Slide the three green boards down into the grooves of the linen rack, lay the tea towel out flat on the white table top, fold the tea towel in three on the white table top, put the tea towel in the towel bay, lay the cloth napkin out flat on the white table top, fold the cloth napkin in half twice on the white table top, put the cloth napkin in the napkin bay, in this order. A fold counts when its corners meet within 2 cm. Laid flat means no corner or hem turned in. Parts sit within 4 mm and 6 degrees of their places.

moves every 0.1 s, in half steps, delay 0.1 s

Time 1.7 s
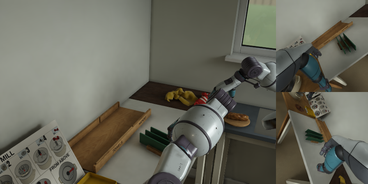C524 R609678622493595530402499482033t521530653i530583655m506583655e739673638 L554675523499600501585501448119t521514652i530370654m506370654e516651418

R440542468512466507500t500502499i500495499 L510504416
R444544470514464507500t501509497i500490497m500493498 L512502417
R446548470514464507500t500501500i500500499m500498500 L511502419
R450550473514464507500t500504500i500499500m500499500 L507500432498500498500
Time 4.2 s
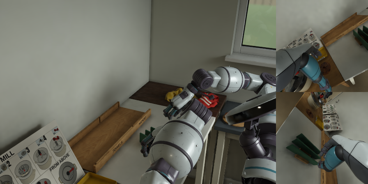C524 R546693618471589534423499437021t521537653i530579654m506579654e683666662 L525676502501600500590499457119t521514652i530370654m506370654e505656390

hold
hold
hold
hold
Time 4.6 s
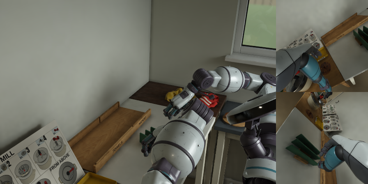C524 R548692617470589534423498437021t521537653i530579654m506579654e683666661 L527675501500600500590500457119t521514652i530370654m506370654e505656390

hold
hold
hold
hold
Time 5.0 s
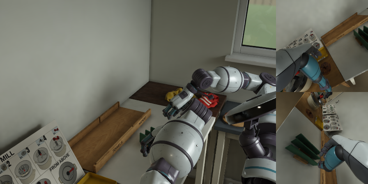C524 R547693617470589534423498437021t521537653i530579654m506579654e683666661 L527676502500600500590500457119t521514652i530370654m506370654e505656390

hold
R500510496498498498500t500502500i500498500m500498500
R501522492498496498500t500503499i500499500m500499500
R501538486496494496500t501510497i500495498m500498499
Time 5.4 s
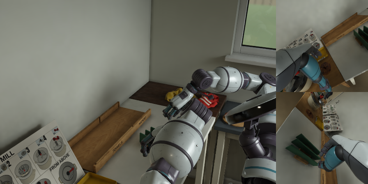C524 R547695617470590533423498436018t521539653i530578654m506577654e683666662 L527676502500600500590500457119t521514652i530370654m506370654e505656390

R501550484494492494500t500501500i500498500m500499500
R499560480495490492500t500504500i500497500m500499500
R499562478495488492500t501509498i500494499m500497499
R499558478494490494500t500497501i500501501m500500501
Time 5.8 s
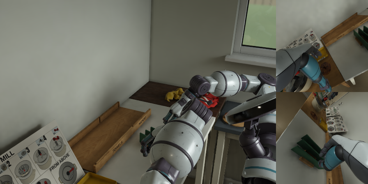C524 R547704613473592529427500432011t522544652i530574654m506576654e682667662 L527676502500600500590500457119t521514652i530370654m506370654e505656390

R501550482494492494500i500503501
R501538486494494496500m500501501
R501526490496496496500
R500514496
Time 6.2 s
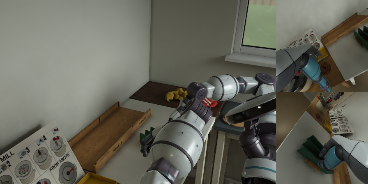C524 R548714609475594524431500428016t521540653i530576655m506576655e680667663 L527676502500600500590500457119t521514652i530370654m506370654e505656390

hold
hold
hold
R500508500
R498518500
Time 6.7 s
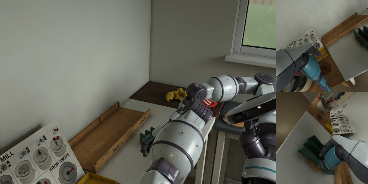C524 R548715609476594524431501428016t521540653i530576655m506576655e680667663 L527676502500600500590500457119t521514652i530370654m506370654e505656390

R498528500
R498532500
R500528500
R500520498
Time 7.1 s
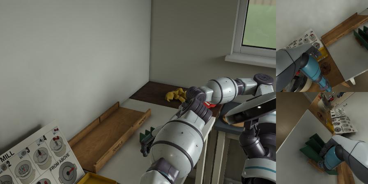C524 R547721609476594524431501428016t521540653i530576655m506576655e679668663 L527676502500600500590500457119t521514652i530370654m506370654e505656390

hold
hold
hold
hold
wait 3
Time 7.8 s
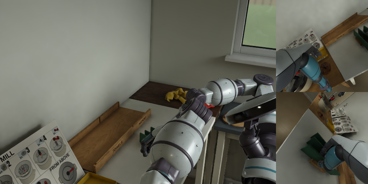C524 R547722609476594524431501428016t521540653i530576655m506576655e679668663 L527676502500600500590500457119t521514652i530370654m506370654e505656390

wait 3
Rt500503500i500498500m500498500
Rt500506500i500495500m500495500
Ri500495500m500495500
Rt500505500i500494500m500495500
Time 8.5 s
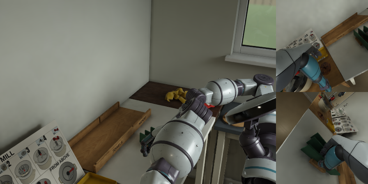C524 R547722609476594524431501428009t522544653i530573655m506573655e679668663 L527676502500600500590500457119t521514652i530370654m506370654e505656390

Rt500505500i500494500m500494500
Rt500505498i500497499m500498499
Rt501515494i500492496m500496497
Rt503525490i499486494m500494496
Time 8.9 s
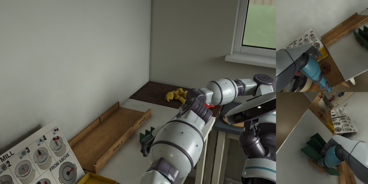C524 R547722609476594524431500428005t521545654i530569655m506570655e679668663 L527676502500600500590500457119t521514652i530370654m506370654e505656390

Rt503526489i499484493m501492496
Ri499483493m501491496
Rt503525490
hold
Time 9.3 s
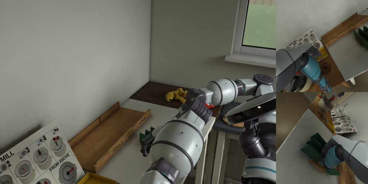C524 R547722609476594524431500427002t521547653i529569654m506570654e679668663 L527676502500600500590500457119t521514652i530370654m506370654e505656390

hold
R500484500
R500466502
R498440506
R497424514
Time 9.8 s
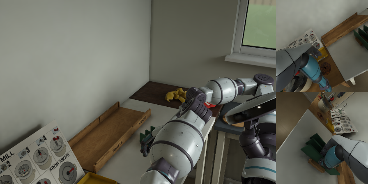C524 R547720609476594524431500428002t521547653i529569654m506570654e680668663 L526676502500600500590500457119t521514652i530370654m506370654e505656390

R492424536500498500500e500492500
R484438559500496500500
R475466580500494500500
R466486590500490500500
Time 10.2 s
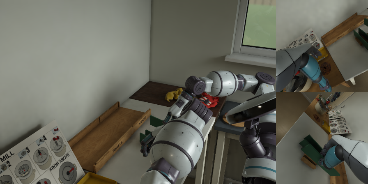C524 R546705615475594523432500426002t521547653i529569654m506570654e680666662 L527676502500600500590500457119t521514652i530370654m506370654e505656390

R462498594500488500500
R458500591500490500500
R458502591502490500500
R456500591502490500500
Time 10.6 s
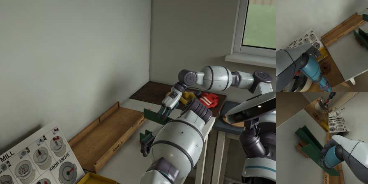C524 R538704634473594521438499422002t521547653i529569654m506570654e676664663 L526676502500600500590500457119t521514652i530370654m506370654e505656390

R456500591502492500500
R456500589502492500500
R454500587502492500500
R454500587502492500500
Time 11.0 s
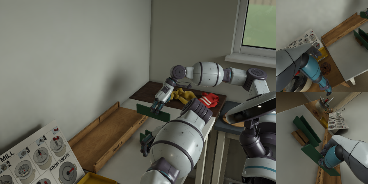C524 R529704652472594519443500418002t521547653i529569654m506570654e667660664 L527676502500600500590500457119t521514652i530370654m506370654e505656390

R454502587502492500500
R454502589502492500500
R454500589500492500500e426496501
R454500591502492500500
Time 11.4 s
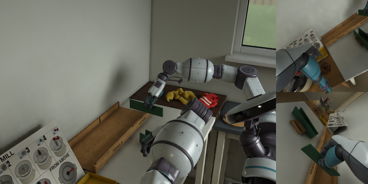C524 R518704672471594517450500414002t521547653i529569654m506570654e650656664 L527676502500600500590500457119t521514652i530370654m506370654e505656390

R454500591502492500500
R454500589502492500500
R456504587502492500500
R456512585
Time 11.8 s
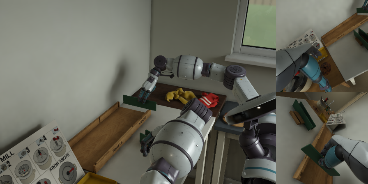C524 R510704688470594514455499411002t521547653i529569654m506570654e636656664 L526676502500600500590500457119t521514652i530370654m506370654e505656391

R461522576
R468530562
R477526545
R484518531
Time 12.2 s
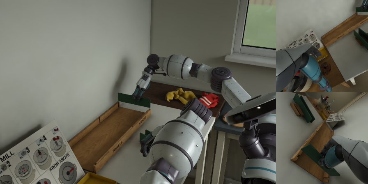C524 R501708703469594514457499410002t521547653i529569654m506570654e618659661 L526676502500600500590500457119t521514652i530370654m506370654e505656391

R493508516502500500500
hold
hold
hold
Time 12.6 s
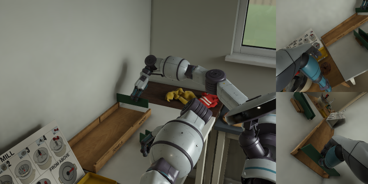C524 R499711707469594514457499410002t521547653i529569654m506570654e611661659 L526676502500600500590500457119t521514652i530370654m506370654e505656391

hold
R502504500500498502500
R506508502498498504500
R508510503498496504500
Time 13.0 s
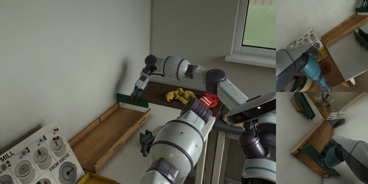C524 R499711707469594514457500410002t521547653i529569654m506570654e612661659 L526676502500600500590500457119t521514652i530370654m506370654e505656391

R508510503498496504500
R504506500498498502500
hold
hold
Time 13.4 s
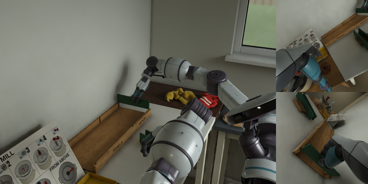C524 R501712707466593512459497409002t521547653i529569654m506570654e613663660 L527676502500600500590500457119t521514652i530370654m506370654e505656391

R498500498
hold
hold
hold
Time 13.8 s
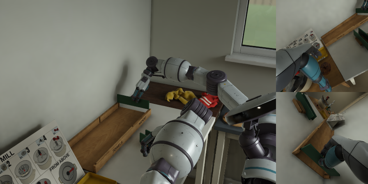C524 R501713707466593512459497409002t521547653i529569654m506570654e613663660 L527676502500600500590500457119t521514652i530370654m506370654e505656391

R500500498500498500500
R500500496
R498502496
R500506500
R500510500498500500500
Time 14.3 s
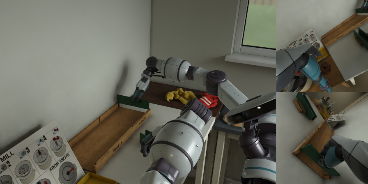C524 R500713707466593512460497408002t521547653i529569654m506570654e613663660 L526676502500600500590500457119t521514652i530370654m506370654e505656391

R500512500
R500510500
R500510500
hold
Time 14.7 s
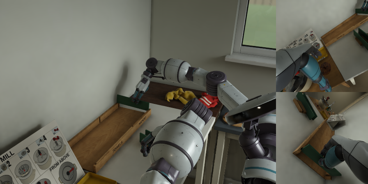C524 R501715707466594511460496409002t521547653i529569654m506570654e613664660 L527676502500600500590500457119t521514652i530370654m506370654e505656391

hold
R500502500500500500500
hold
hold
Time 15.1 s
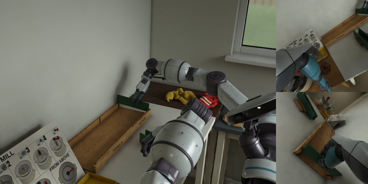C524 R501716707466593511460496408002t521547653i529569654m506570654e613665660 L527676502500600500590500457119t521514652i530370654m506370654e505656391

R500498500
R502496498
R504496498500502500500
R506498498
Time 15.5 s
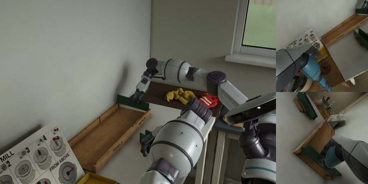C524 R501715706466593511460496408002t521547653i529569654m506570654e613664660 L526676502500600500590500457119t521514652i530370654m506370654e505656391

R506500500
R502500500498502498500
R500500500
hold
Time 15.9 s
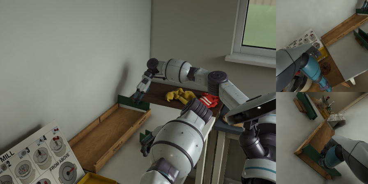C524 R501715706466594511459496409002t521547653i529569654m506570654e615664661 L527676502500600500590500457119t521514652i530370654m506370654e505656391

hold
hold
R500500502500500498500
R498502502498500496500
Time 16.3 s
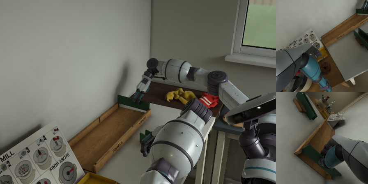C524 R502715706467594511459496409002t521547653i529569654m506570654e615664661 L527676502500600500590500457119t521514652i530370654m506370654e505656391

R496506502496500494500t503524491i501482493e478514495 Le500498500
R496510500
R496514502498500496500
R500512502i498484493e488514499
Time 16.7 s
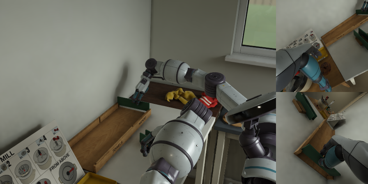C524 R501717707470595509458496409002t522547653i531569655m506570654e610666659 L526676502500600500590500457119t521514652i530370654m506370654e505656390

R500506500
hold
hold
hold
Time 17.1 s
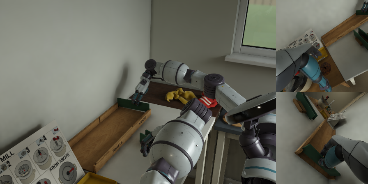C524 R501718707470595509458496409002t521547653i529569654m506570654e610668660 L527676502500600500590500457119t521514652i530370654m506370654e505656391

hold
R500504500
R500508500
R500512500502500502500
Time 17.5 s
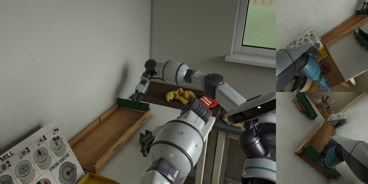C524 R501718707470595509459496409002t521547653i529569654m506570654e610668660 L526676502500600500590500457119t521514652i530370654m506370654e505656391

R500514498
R500516498
R498516500500498502500
R498512500
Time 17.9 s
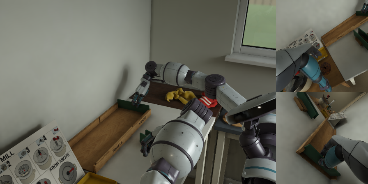C524 R501722707469595510459496409002t521547653i529569654m506570654e611669660 L527676502500600500590500457119t521514652i530370654m506370654e505656391

R500508500500500502500
hold
hold
hold
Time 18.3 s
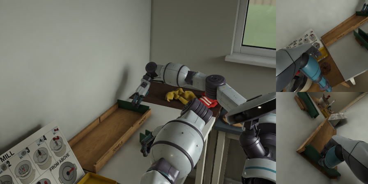C524 R501722707468594510459496409002t521547653i529569654m506570654e612670661 L527676502500600500590500457119t521514652i530370654m506370654e505656391

R498506500t502518494i500487495m500493497
R498508500t501506498i500496498m500498499
Rt500499500i500501500m500501500
hold
R498506500500500500500i500501500m500501500
R500502500t500500499i500501500m500501500
Rt500498500i500503500m500503500
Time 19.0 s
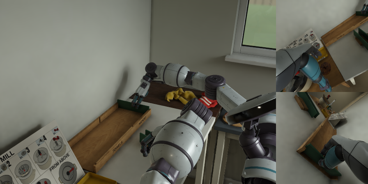C524 R500723707468594510459496409006t521544653i529571654m506571654e612670661 L526676502500600500590500457119t521514652i530370654m506370654e505656390

Rt500495500i500505500m500505500
Rt501495500
Rt501497500i501503500
R500492500m500501500
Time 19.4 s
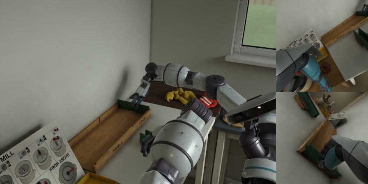C524 R501723707468594510459496409015t521540653i529575654m506576654e612670661 L527676502500600500590500457119t521514652i530370654m506370654e505656390

R500474500
R500452496
R505430488
R514426467
